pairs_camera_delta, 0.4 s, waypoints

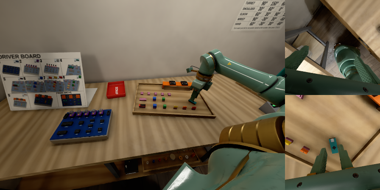R 294 13 542, 0 77 64, 75 -42 51, 28. L -491 159 85, 0 77 64, 79 -39 47, 110. Base. Head -38 40. Camera 413, 0 -77 -64

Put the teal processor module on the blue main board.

R: position x=+3 y=+20 z=+18 rotation rx=+0.0 ry=+1.2 rz=+0.6 | L: position x=+0 y=+0 z=+0 | base forward=+0 left=+0 turn_left=+0.0
